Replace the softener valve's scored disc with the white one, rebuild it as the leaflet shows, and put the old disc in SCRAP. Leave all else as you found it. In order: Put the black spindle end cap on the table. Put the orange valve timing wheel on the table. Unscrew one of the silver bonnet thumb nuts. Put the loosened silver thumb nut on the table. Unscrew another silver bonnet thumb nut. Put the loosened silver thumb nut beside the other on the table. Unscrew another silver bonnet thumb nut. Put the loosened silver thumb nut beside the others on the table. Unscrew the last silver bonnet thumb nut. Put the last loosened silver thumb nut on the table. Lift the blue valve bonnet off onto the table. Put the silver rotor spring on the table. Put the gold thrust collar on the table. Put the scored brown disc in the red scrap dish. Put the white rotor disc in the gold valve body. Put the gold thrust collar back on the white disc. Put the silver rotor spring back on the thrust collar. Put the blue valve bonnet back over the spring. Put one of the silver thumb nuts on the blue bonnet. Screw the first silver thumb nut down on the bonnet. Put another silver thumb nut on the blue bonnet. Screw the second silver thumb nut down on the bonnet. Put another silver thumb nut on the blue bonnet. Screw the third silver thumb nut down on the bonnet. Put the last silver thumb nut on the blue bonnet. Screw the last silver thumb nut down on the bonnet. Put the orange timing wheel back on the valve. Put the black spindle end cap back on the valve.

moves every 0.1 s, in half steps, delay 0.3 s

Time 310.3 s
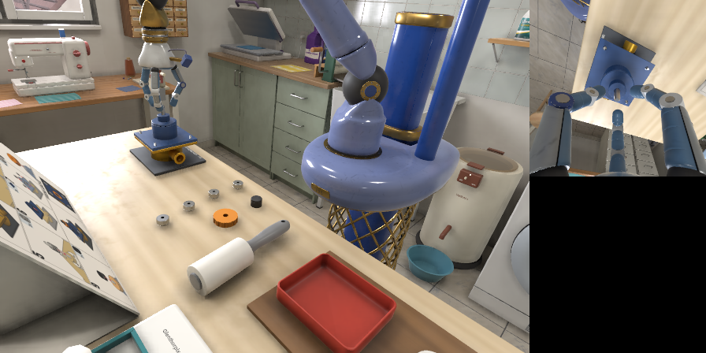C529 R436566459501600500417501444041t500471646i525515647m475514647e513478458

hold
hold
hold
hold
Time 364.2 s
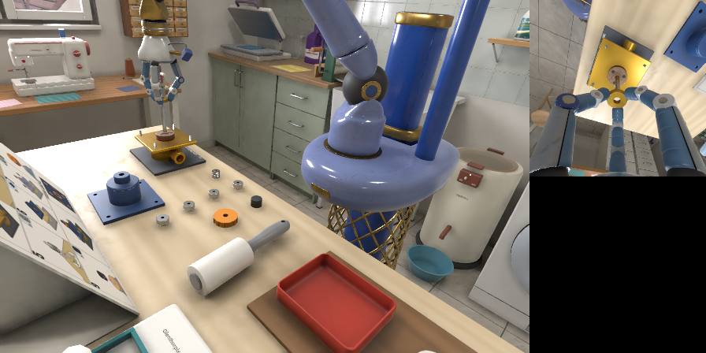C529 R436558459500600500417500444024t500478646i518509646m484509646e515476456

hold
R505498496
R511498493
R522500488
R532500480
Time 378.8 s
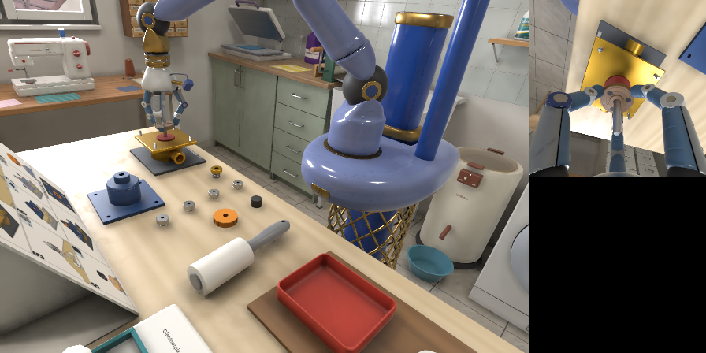C529 R436575459501600501417501444043t500469646i526515646m475514646e510480456

R502488501
R502486501
R502488501
R500488500
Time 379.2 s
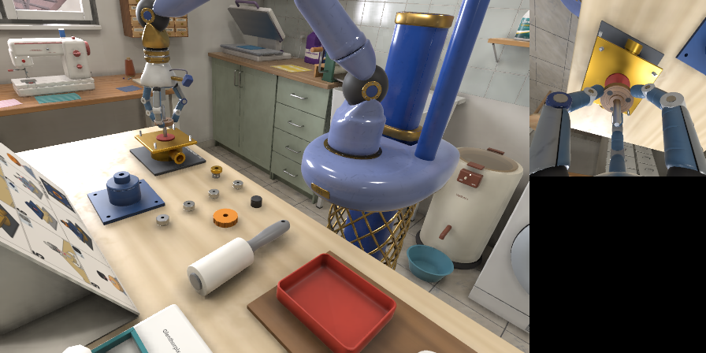C529 R436573459501600501417501444043t500469646i526514646m475514646e511479456

R500486500
R502486501
R502488501
R502488501
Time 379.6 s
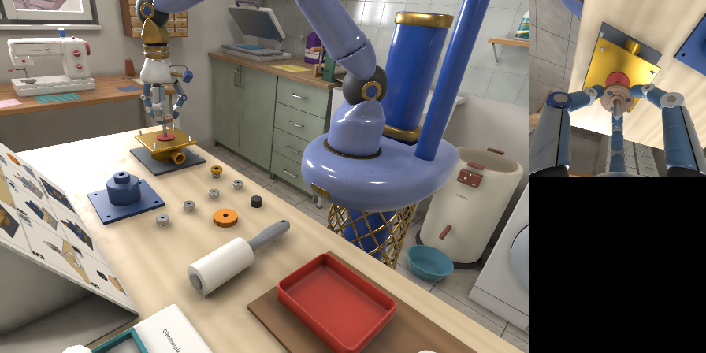C529 R436570459501600501417501444043t500469646i526515646m475514646e512479456

R502488501
R501488503
R501488503
R502486501
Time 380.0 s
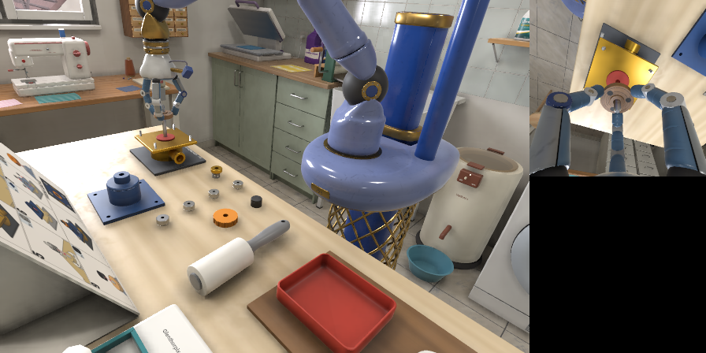C529 R436568459501600501417501444043t500469646i526515646m475514646e512478456

R500486500
R500488500
R500488500
R502488501
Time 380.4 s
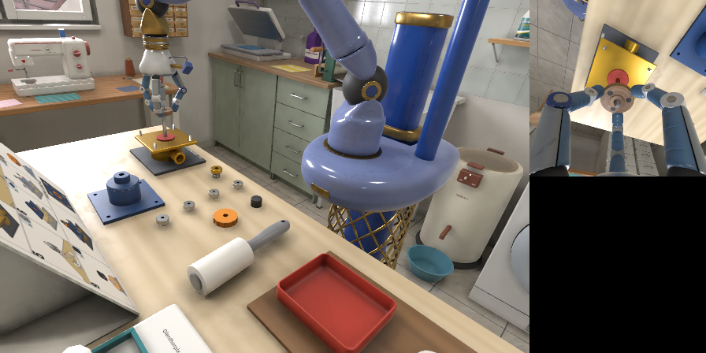C529 R436566459501600501417501444043t500470646i526515646m475514646e513478456

R502486501
R502486501
R500486500
R500488500
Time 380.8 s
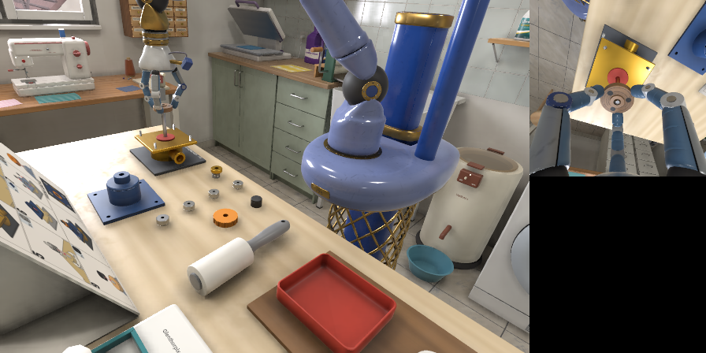C529 R436563459501600501417501444043t500470646i526515646m475514646e514477456

R502488501
R502488501
R500486500
R498488499
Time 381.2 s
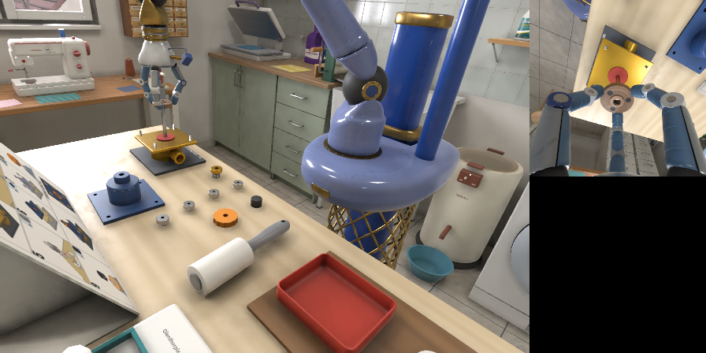C529 R436561459501600501417501444043t500469646i526515646m475514646e514477456

R500488500
R500492500
R500494500
Ri488491495m511492496
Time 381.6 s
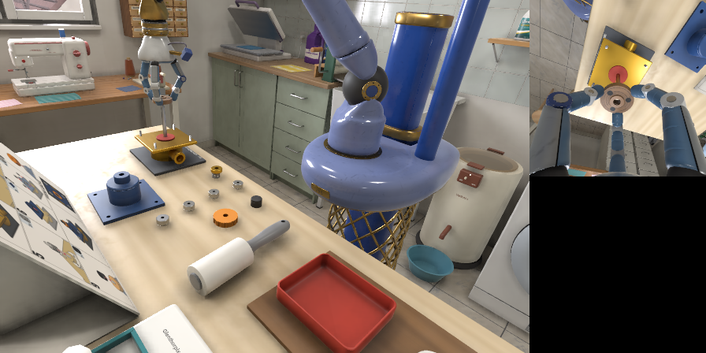C529 R436558459501600501417501444043t500469646i526515646m475514646e515476456

R500498500
hold
hold
R502498497
R507498493
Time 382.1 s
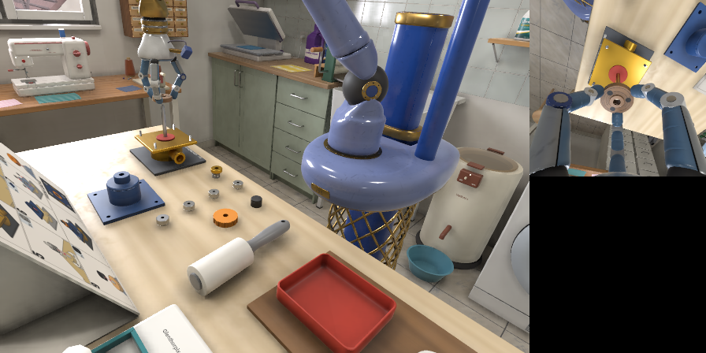C529 R436558459501600501417501444043t500469646i526514646m475514646e515476456

R513500487499498502500
R518500478
R524498470498500499500
R528500463
R536500459500498500500
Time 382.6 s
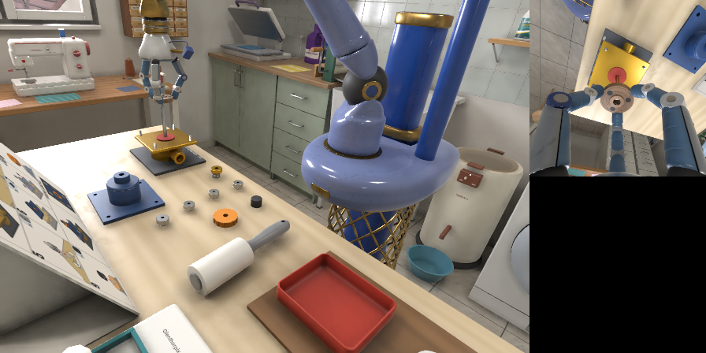C529 R438558457500600500417500444043t500469646i526514646m475514646e517474455

R543500451500492500500
R549500441500486500500
R553500434500480500500
R558500428501476498500
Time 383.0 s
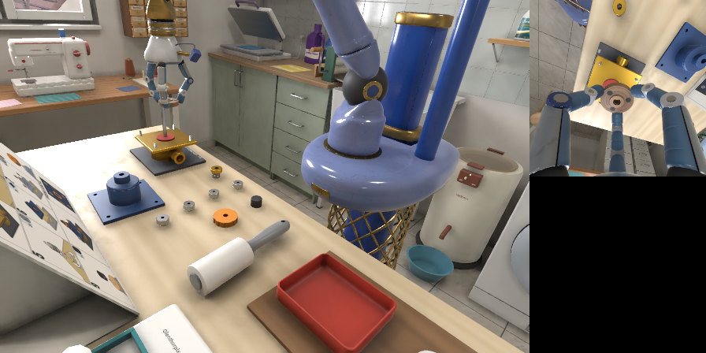C529 R444558449500600500418500443043t500469646i526514646m475514646e523471452

R561500425501474498500
R565502420498472499500
R564502422498472499500
R564502422499472497500
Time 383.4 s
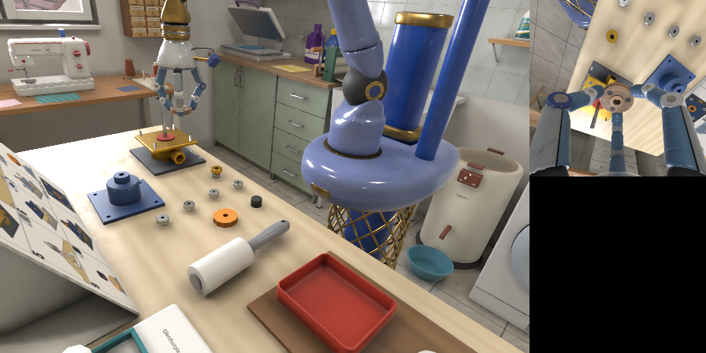C529 R458558432500600501429500429043t500469646i526514646m475514646e532466449

R564500422499472497500
R564502422500472500500
R565504423500472500500
R565504420498472499500
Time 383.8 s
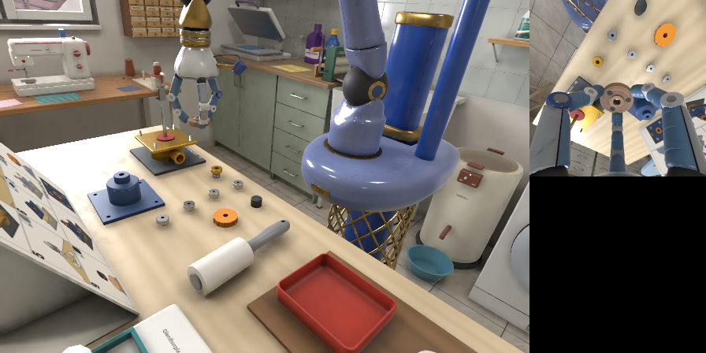C529 R470559417500600500444500417043t500469646i526514646m475514646e540464447

R565504420498472499500
R565504420498474499500
R565506420498474499500t500511496i487492495
R564508422500472500500
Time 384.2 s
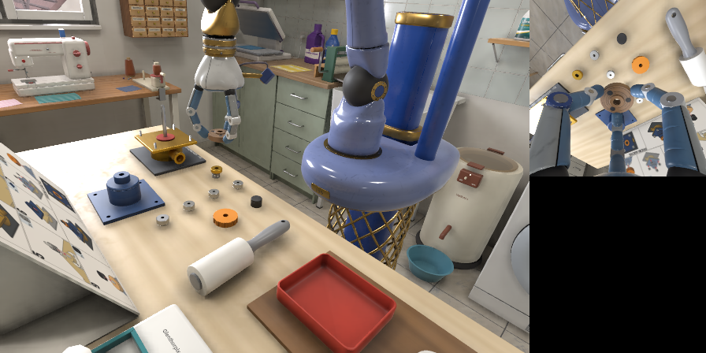C529 R484560400500600500462500407043t500469646i526514646m475514646e544463444

R566508421500472500500
R566510421498472499500
R564510422498472499500
R564512422498472499500
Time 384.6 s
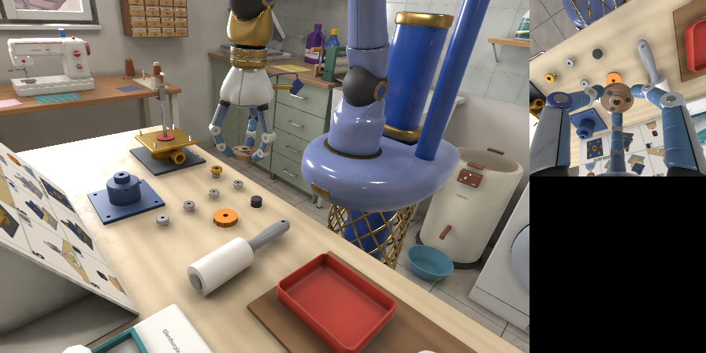C529 R497561383499600501481501402043t500470646i526514646m475514646e545463439

R564512422498472499500
R562510424500474500500
R562510424500474500500
R564510422498482499500
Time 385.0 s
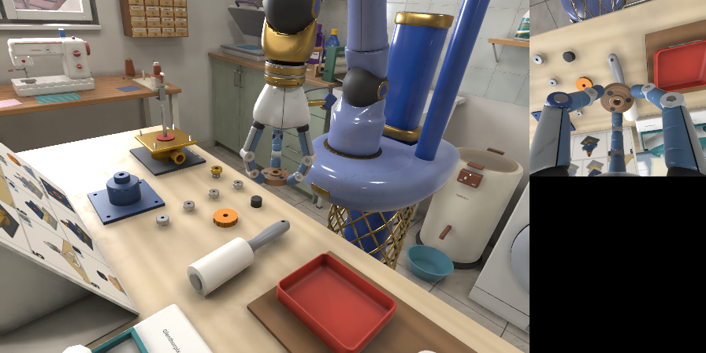C529 R511564366499600500502500400043t500470646i526514646m474514646e543466431

R562512424498490499500
R557520432
R549532441
R535546456
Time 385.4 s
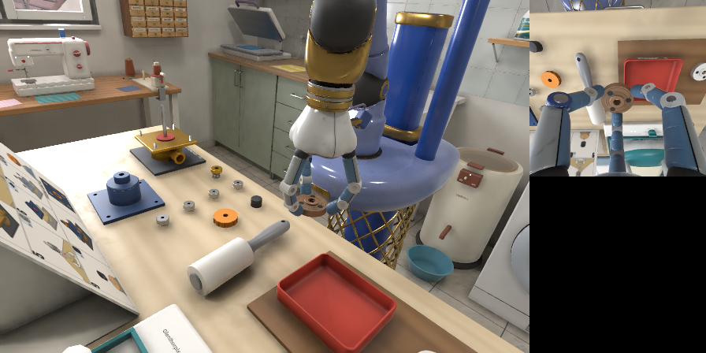C529 R525566349500600501518501402043t500470646i526514646m474514646e542471420

R522554473
R510552488
R505546496
R500538500
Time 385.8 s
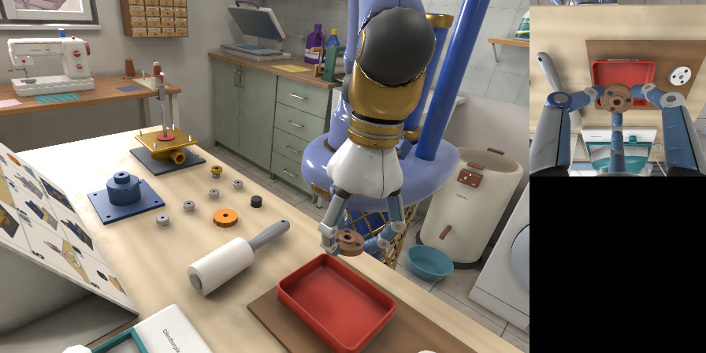C529 R534574338500600501519501402043t500470646i526515646m474514646e542477410

R497530501m512494496
R499520502
R500512500
hold
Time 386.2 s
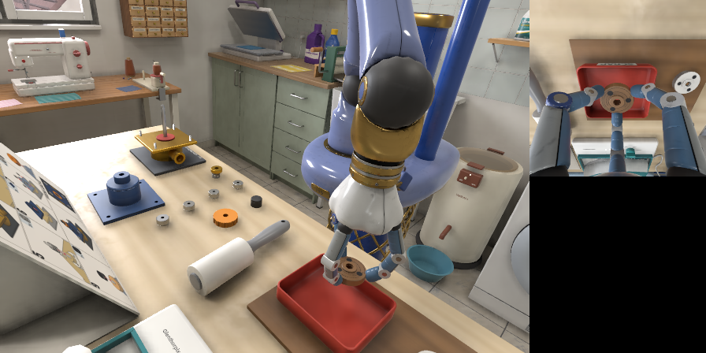C529 R535584337500600501519501402043t500470646i526515646m474514646e541480406

hold
hold
hold
hold
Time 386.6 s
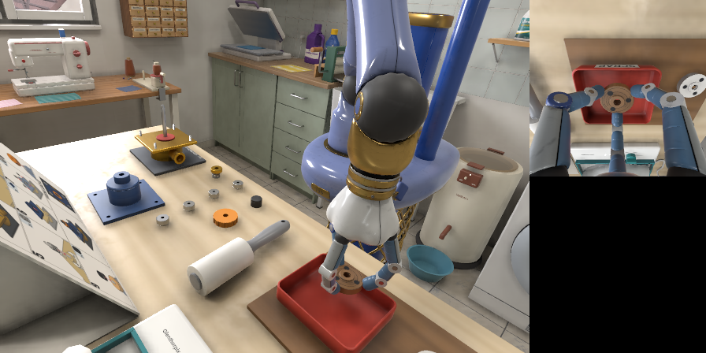C529 R535586337500600500519500402043t500470646i526515646m475514646e541481406

R500502500
R500506500
R500510500
R500510500
R500510500
R502510501
R502510501
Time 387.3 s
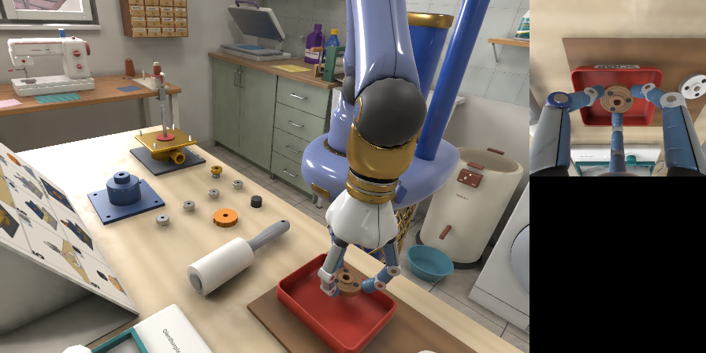C529 R535588337500600500519500402043t500470646i526515646m475514646e541482405

R499510502
R499510502
R500510500
R500510500e490506496
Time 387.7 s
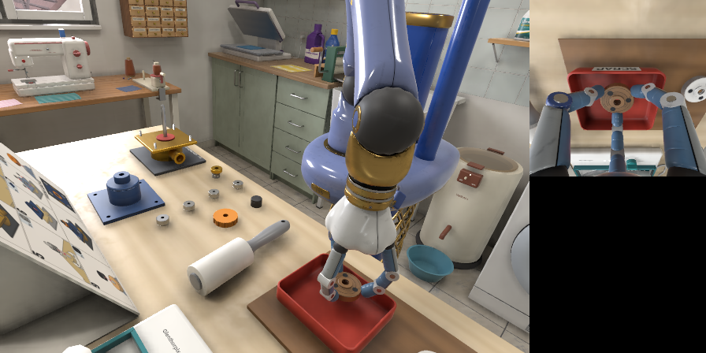C529 R535591337500600500519500402043t500470646i526515646m475514646e540482404

R500512500
R498512499
R500508500
hold
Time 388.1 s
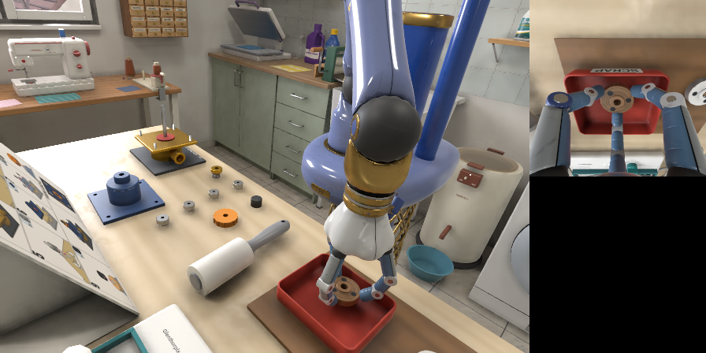C529 R535594337500600500519500402043t500470646i526515646m475514646e539484403

R499500502
hold
hold
R500500500
hold
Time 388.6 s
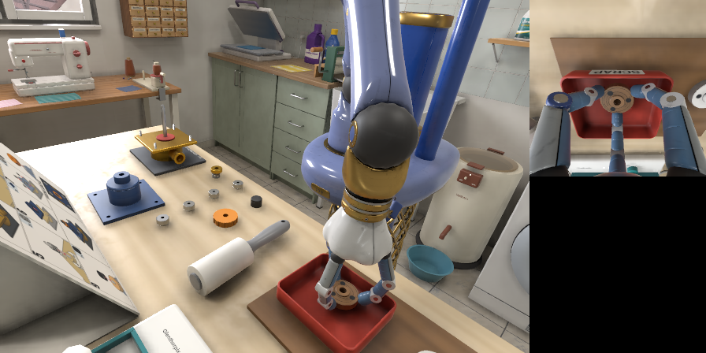C529 R535595337500600500519500402043t500470646i526515646m475514646e539484403

R500502500
R500504500
hold
R500502500
hold
R500502500
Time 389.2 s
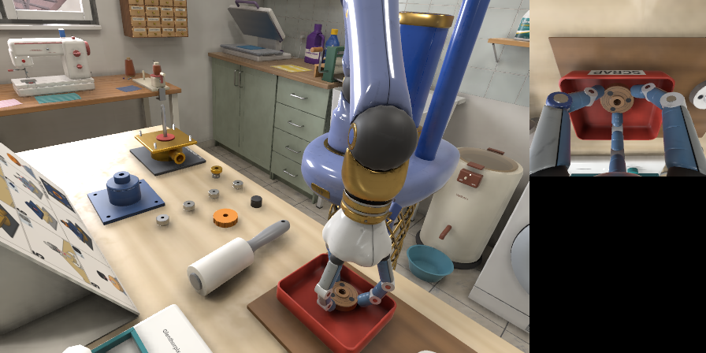C529 R535595337500600500519500402043t500470646i526515646m475514646e539485402

R500502500
R500502500
R500502500
R500502500
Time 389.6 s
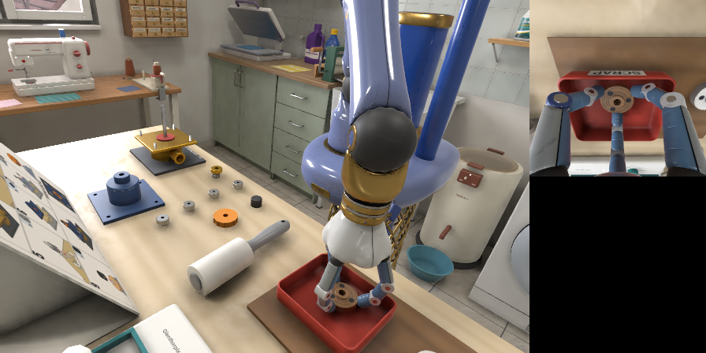C529 R535596336500600500519500402043t500470646i526515646m475514646e539485402

R500504500
R500498500
hold
hold
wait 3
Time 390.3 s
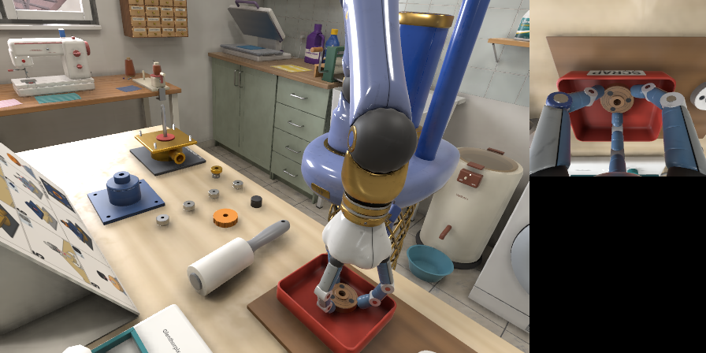C529 R535596336500600500519500402043t500470646i526515646m475514646e539485402

R499500502t500505498i493496497m506497498
Rt500500499i499500500m501500500
Rt500499500i501500500m499500500
Rt500499500i501501500m498501500
Rt500498500i501501500m498501500
Rt500498500i502501500m497501500
Rt500497500i503502500m496502500
Rt500499500i503502500
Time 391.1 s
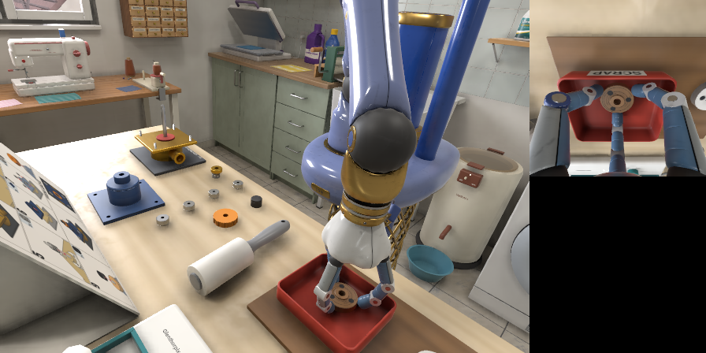C529 R535596337500600500519500402047t500468646i528516646m473515647e538485402

Ri502501500
hold
hold
hold
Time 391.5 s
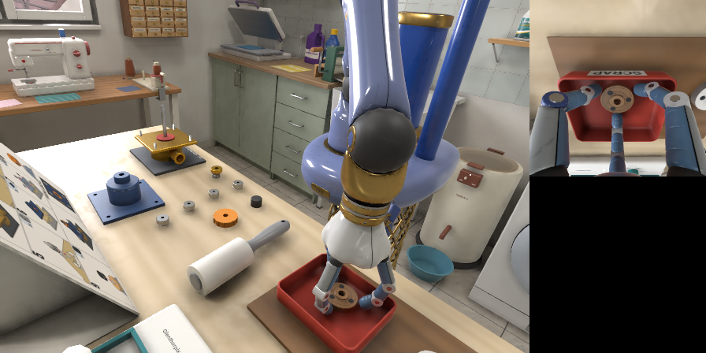C529 R535596337500600500519500402054t500465646i531517646m469517646e538485402

R500498500
R500496500
R500492500m499501500
R500486500t500499500
R500480500i501501500
R500476500t500498501
R499472502
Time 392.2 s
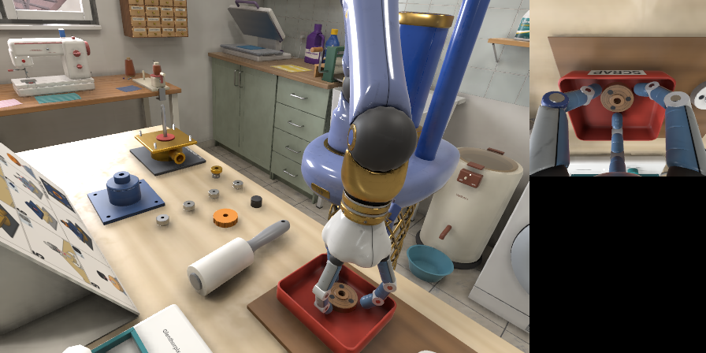C529 R535595337500600500519500402054t500465646i531517646m469517646e539484403

R500468500
R501464498
R505462496
R511464490500510500500
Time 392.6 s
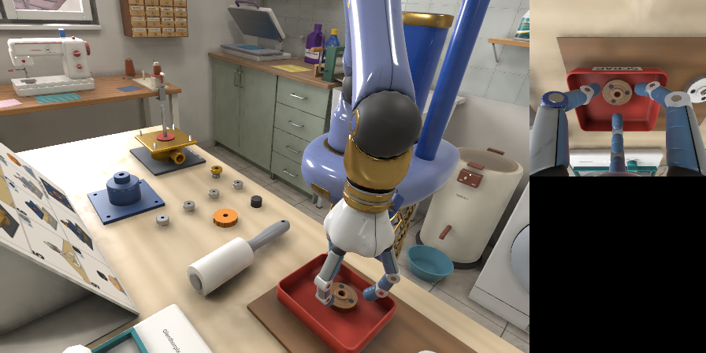C529 R535590337500600500519500402057t500463647i532518646m468518646e540482405

R518470483500522500500
R522480476500530500500
R525492471500534500500
R526498469500538500500
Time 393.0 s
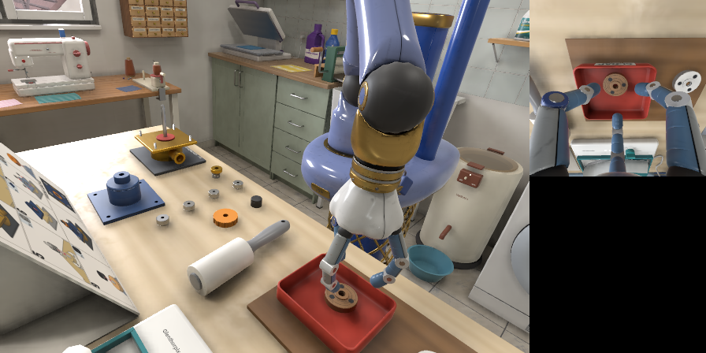C529 R537581334500600500511500401057t500463647i532518646m468518646e542480406

R528500468500538500500
R528500470500538500500
R528500470500538500500
R528500470500538500500
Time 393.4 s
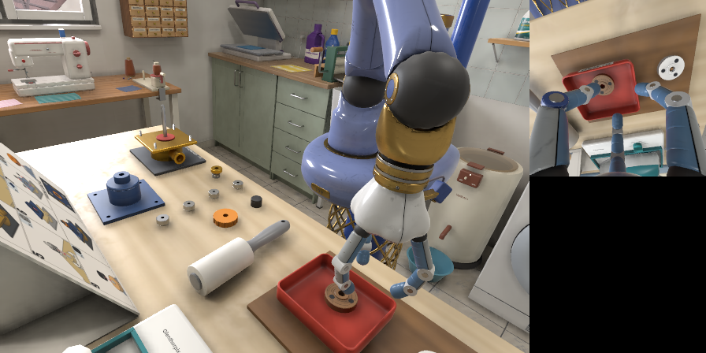C529 R542580329500600500487500401057t500463647i532518646m468518646e546482402

R528500470498536499500
R528500470498536499500
R528498470500538500500
R528500470499538502500
